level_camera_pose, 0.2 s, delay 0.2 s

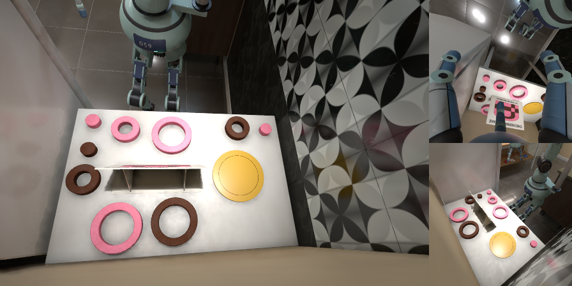R -323 467 644, 0 100 -1, 99 0 -10, 142, tips 0 -82 147, 71 41 147, -71 41 147. Base. Camera 792, 15 91 40, 99 -17 0
R419617411500600499599500490142t500500500i500500500m500500500 B500500500

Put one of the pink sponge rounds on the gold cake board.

R420617410500600500599500490142 B585542534
